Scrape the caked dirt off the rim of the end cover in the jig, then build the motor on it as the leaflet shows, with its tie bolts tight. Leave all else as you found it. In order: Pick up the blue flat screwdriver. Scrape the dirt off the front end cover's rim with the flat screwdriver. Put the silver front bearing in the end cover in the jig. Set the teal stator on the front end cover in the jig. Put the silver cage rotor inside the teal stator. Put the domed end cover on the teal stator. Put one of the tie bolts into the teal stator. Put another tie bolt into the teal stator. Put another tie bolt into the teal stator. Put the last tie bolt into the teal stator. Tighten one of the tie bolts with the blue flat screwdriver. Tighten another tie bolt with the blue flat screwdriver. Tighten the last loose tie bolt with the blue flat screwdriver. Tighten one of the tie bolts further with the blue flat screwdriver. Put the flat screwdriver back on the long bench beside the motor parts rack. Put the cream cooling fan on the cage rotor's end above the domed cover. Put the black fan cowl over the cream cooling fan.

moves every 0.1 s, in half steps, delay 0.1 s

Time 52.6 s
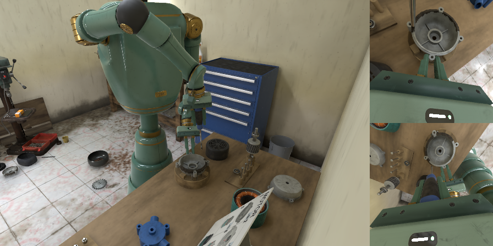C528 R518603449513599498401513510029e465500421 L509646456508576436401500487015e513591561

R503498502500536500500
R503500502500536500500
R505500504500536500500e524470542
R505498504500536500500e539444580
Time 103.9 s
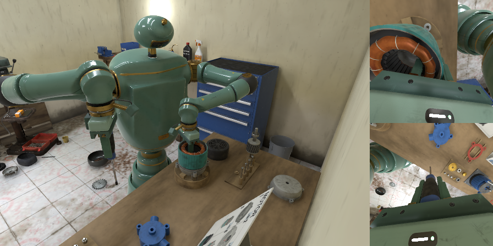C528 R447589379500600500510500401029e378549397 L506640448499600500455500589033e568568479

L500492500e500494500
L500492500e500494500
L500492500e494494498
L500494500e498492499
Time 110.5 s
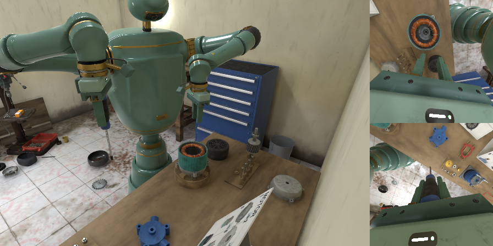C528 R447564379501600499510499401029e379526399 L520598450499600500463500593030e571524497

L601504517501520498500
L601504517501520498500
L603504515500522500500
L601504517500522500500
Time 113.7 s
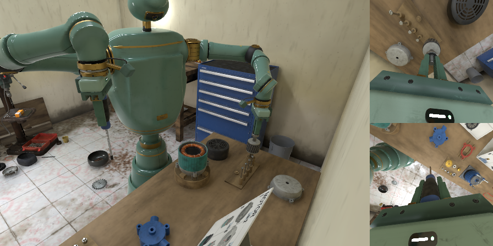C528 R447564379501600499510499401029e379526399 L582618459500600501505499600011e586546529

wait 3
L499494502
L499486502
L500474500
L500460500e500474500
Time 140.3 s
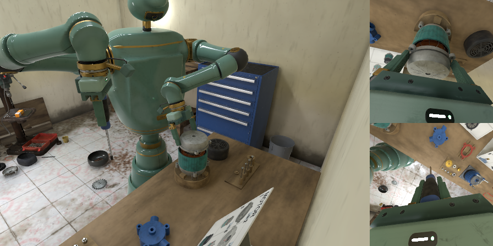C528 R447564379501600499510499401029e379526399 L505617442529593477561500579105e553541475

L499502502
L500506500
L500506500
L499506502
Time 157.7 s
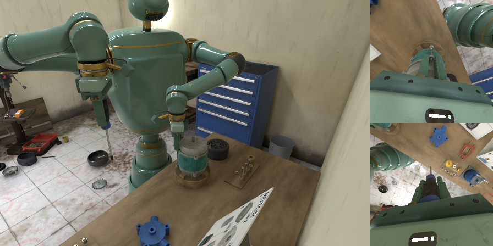C528 R447564379501600499510499401029e379526399 L494623435499600498488502599022e551545474

L499494502
L499472502
L504448501
L524434500
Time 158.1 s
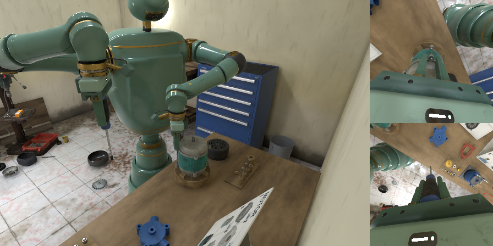C528 R447564379501600499510499401029e379526399 L494619435499600498488502599022e552541474

L549428504500500500505
L575444505
L594464504500500500497
L601480504503500500500
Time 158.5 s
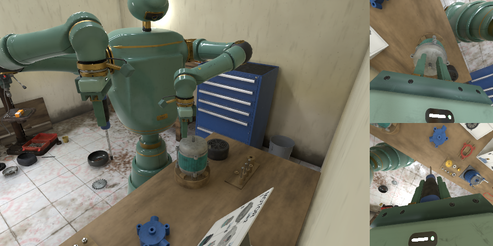C528 R447564379501600499510499401029e379526399 L506606436498600498488502599027e563534483

L602488505
L601494507
L600496508
L603500508
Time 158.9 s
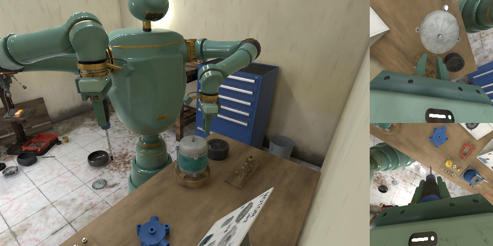C528 R447564379501600499510499401029e379526399 L529604437498600499488501599024e573535496

L601506507501500498500
L601512507
L600518506
L597528506501500498500e514518528
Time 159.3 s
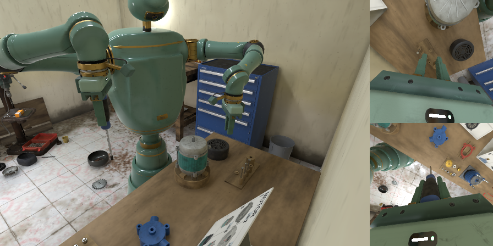C528 R447564379501600499510499401029e379526399 L549605438498600499488500599024e578537503

L593542505
L578560505
L561574505
L538576503
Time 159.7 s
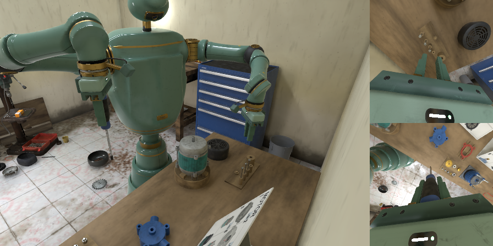C528 R447564379501600499510499401029e379526399 L570617439498600500488499599024e581547509

L517568500
L503540500
hold
L497500500
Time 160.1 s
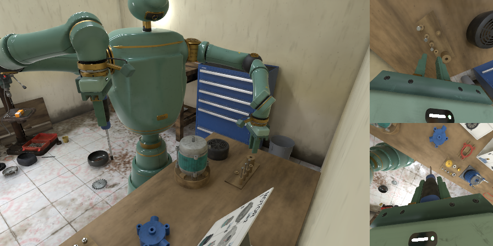C528 R447564379501600499510499401029e379526399 L574629439499600500488500599024e580552508

hold
hold
hold
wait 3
L500516500
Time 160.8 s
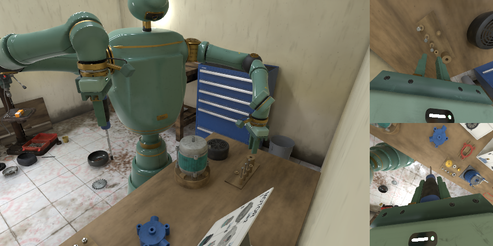C528 R447564379501600499510499401029e379526399 L574629439499600500488500599024e580552508

L500536500
L500546500501498498500
L500544500
L497538500
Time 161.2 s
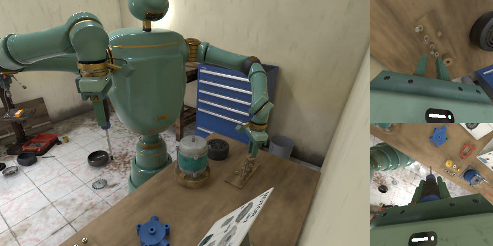C528 R447564379501600499510499401029e379526399 L574637439499600501487499599024e578557506

L499530502
L500516500
L499504502
hold
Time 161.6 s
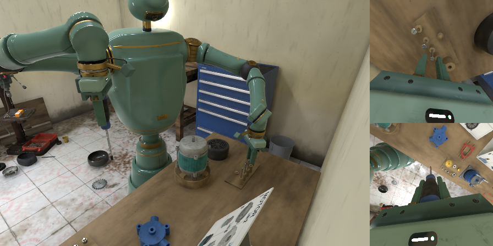C528 R447564379501600499510499401029e379526399 L574642439500600501487499599024e577560506

L499500502500500500476
hold
L500498500
hold
hold
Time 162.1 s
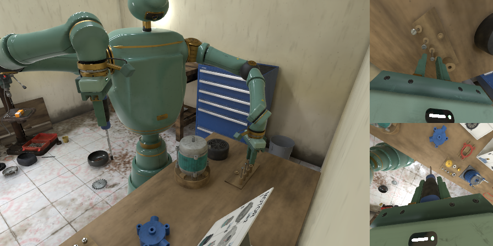C528 R447564379501600499510499401029e379526399 L574642439500600501487499599013e577560506

hold
hold
hold
L500474500
L497444500e510464510
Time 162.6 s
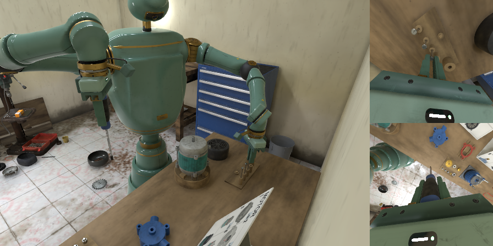C528 R447564379501600499510499401029e379526399 L574640439500600501488499599010e578559506

L492420501e513448509
L482408502
L459412502
L436424500
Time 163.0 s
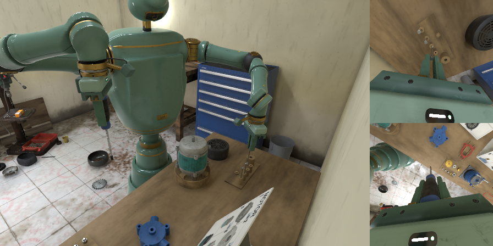C528 R447564379501600499510499401029e379526399 L569622439500600500487500599010e580548508

L422434503
L418438505
L413440504
L412442503
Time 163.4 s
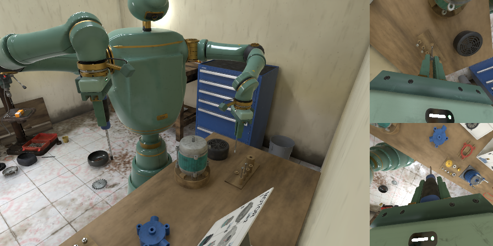C528 R447564379501600499510499401029e379526399 L552608439500600500487500599010e579539505

L412446503499500502500
L417452502
L432466502
L444482502
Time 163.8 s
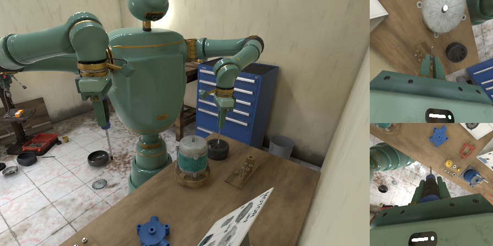C528 R447564379501600499510499401029e379526399 L535598440500600499487501599010e575531499

L462504502
L474520501
L489516502
L496506502
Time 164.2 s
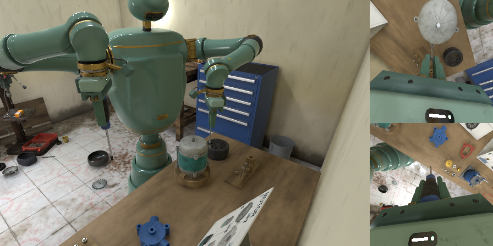C528 R447564379501600499510499401029e379526399 L529600440500600500487500599010e573531496

hold
hold
L500498500
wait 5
L500502500
L500504500
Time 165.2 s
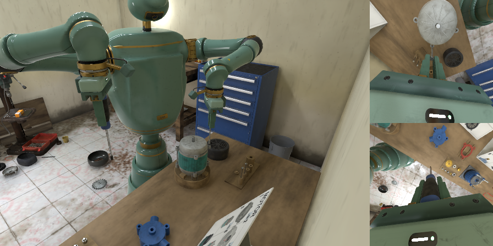C528 R447564379501600499510499401029e379526399 L529600440499600500487500599010e573532496

L499506502
L499508502
L499508502
L499508502
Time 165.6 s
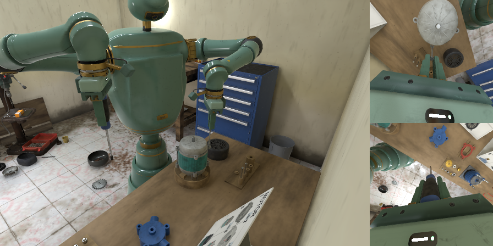C528 R447564379501600499510499401029e379526399 L528602440499600500487500599010e573533495

L499510502
L500510503
L502506501
hold
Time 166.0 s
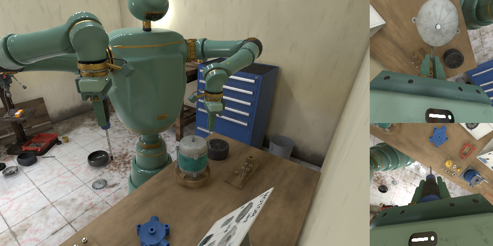C528 R447564379501600499510499401029e379526399 L528604440499600500487500599010e573534495

hold
hold
L499520504497500500500
L499542504
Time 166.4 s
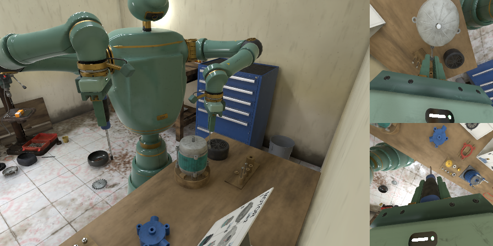C528 R447564379501600499510499401029e379526399 L528606440499600499487501599010e573535496

L500554503497500500500
L502556501
L500550500e498528496
L499542502
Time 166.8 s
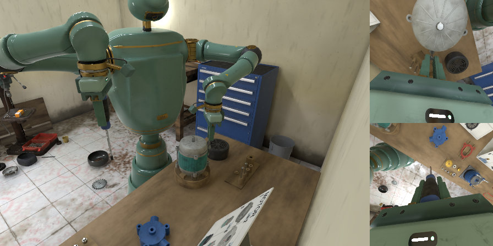C528 R447564379501600499510499401029e379526399 L529618440499600498487502599010e573543495

L499524502
L500506500
hold
hold
hold
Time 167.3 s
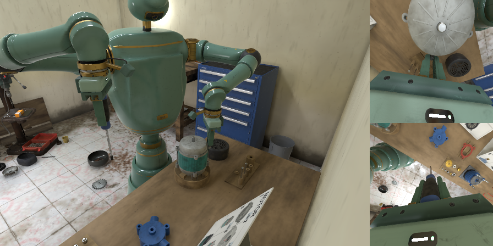C528 R447564379501600499510499401029e379526399 L529621440499600498487502599010e573545495

L499502502
L499506502499500502500
L500508503
L500506503
L499504502
